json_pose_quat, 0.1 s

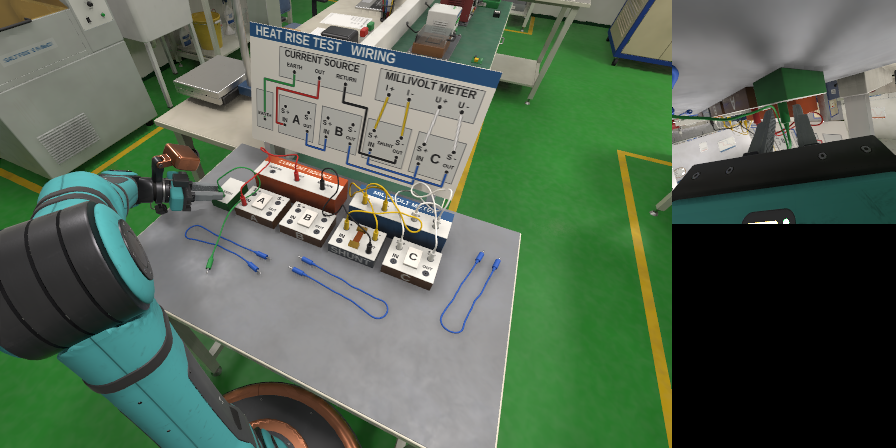R 630 285 855, 55 -73 -39, 80 60 0, 26. Camera 67 -167 1484, 64 13 -76, 21 -98 2
{"arm": {"position": [0.630, 0.285, 0.855], "rotation": [0.493, 0.370, 0.748, -0.247], "gripper": 0.026}}

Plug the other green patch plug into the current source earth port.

{"arm": {"position": [0.609, 0.313, 0.876], "rotation": [0.488, 0.371, 0.752, -0.242]}}
